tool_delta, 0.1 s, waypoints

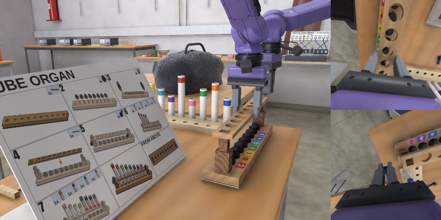R 339 195 932, 0 100 0, -63 0 -78, 13. L 213 211 731, 1 100 0, -87 0 50, 44. Base. Camera 330, -1 27 96, 100 2 0

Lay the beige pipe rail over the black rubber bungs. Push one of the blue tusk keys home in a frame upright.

R500501499500501500487 L501501505500500500490 B500500499
